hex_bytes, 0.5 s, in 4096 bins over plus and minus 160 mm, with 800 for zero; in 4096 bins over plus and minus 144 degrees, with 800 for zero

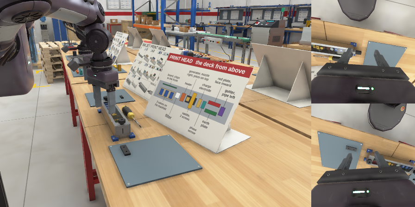R -164 279 748, 0 100 1, -67 0 74, 70. L -309 282 1111, 0 100 0, -45 0 89, 70. Base. Camera 1329, 0 34 94, 100 0 0

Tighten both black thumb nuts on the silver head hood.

8477EA7E77FF7FE7F55DC83682C7D68007FF8065DB800800800
